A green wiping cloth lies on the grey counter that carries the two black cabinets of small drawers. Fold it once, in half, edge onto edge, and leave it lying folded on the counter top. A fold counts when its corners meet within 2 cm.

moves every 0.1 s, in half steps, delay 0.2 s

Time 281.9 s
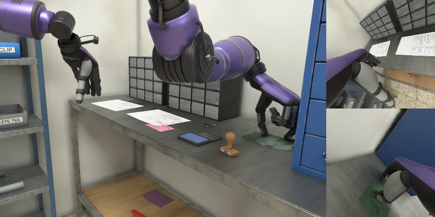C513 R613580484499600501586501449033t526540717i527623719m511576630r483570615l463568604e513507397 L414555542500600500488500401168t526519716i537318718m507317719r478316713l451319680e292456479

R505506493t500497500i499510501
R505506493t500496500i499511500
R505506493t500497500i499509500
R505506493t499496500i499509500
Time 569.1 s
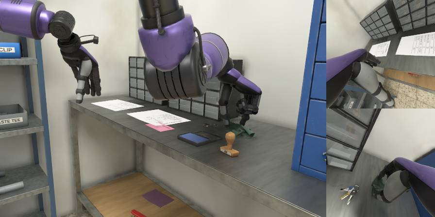C513 R581577511499600499596502526030t526543717i537622720m503576630r483570616l463568604e508514383 L414554542500600500488500401168t526519716i537318718m507317719r478316713l451319680e291456479

Rr499500499e509490523
R500498498
hold
hold
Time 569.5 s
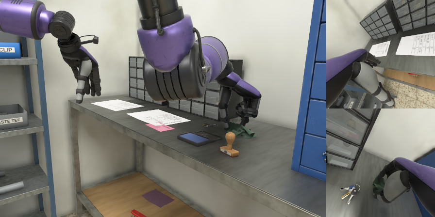C513 R581579511499600500596501526030t526543717i538622720m502576630r482570616l463568604e508514382 L414554542500600500488500401168t526519716i537318718m507317719r478316713l451319680e291456479

R498500498i497505499m501500500
R498502498t500498501i496506500
R499506496t500498500i497502500
R500508498i497501500m501500501
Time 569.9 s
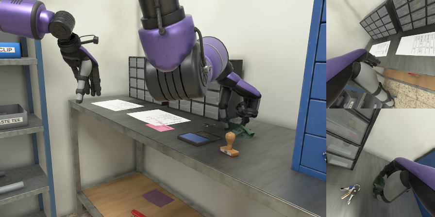C513 R581579511499600500596501526031t526543717i536625719m503576630r482570616l463568604e508514382 L414554542500600500488500401168t526519716i537318718m507317719r478316713l451319680e291456479

Ri496501500m502501501
R499506496i496501500m503501501
Ri496500500m503501501
R499508496
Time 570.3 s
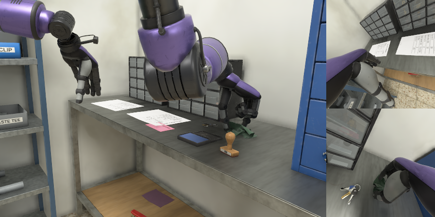C513 R581580512500600500596500527034t526541717i532627719m506576629r482570616l463568604e508515382 L414554542500600500488500401168t526519716i537318718m507317719r478316713l451319680e291456479

Ri497499500m502500500
hold
R499510494t500502500i498502500
Rt501510499i499493499m501501497r500501497l500500497
Rt502519497i500485498m501499494r501500495l501500495
R501510496t502520496i501481497m501500494r500500495l501501495
